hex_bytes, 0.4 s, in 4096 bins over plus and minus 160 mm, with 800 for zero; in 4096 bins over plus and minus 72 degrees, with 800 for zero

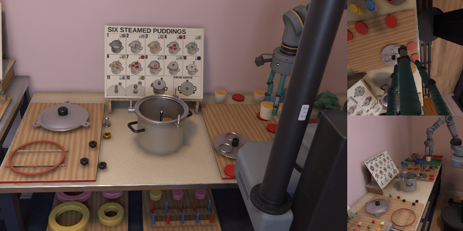R 391 616 1060, 1 100 0, 61 0 -79, 61. Base. Camera 864, 4 54 84, 100 -7 0

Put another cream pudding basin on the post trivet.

55749B7FA8008008008DF800800800
